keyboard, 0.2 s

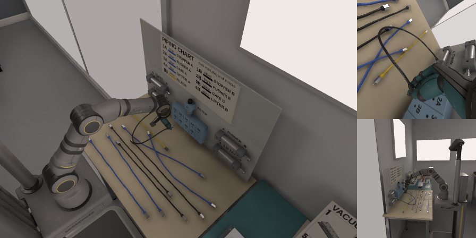R -42 937 763, 44 88 -18, -42 38 82, 8, tips 13 28 105, 18 48 106, 3 48 105. Base. Camera 1058, 0 75 66, 100 -1 0

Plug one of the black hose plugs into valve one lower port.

> a7 f14 w22 k3 q6 x8
